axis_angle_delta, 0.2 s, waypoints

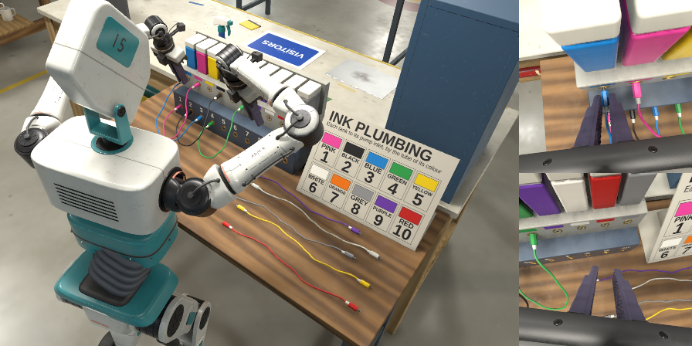R 463 -236 230, 31 -21 -93, -56 -83 0, 26. L 676 144 161, 35 -11 -93, -30 -96 0, 13. Base. Camera -613 -623 1071, 69 24 -69, 35 -94 3

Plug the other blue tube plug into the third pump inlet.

right position: 0.1 0.0 0.0
left position: 0.5 -0.1 0.0; rotation: -0.17 -0.96 0.22 0.5; gripper: 0.0
base: 0.0 0.0 0.0
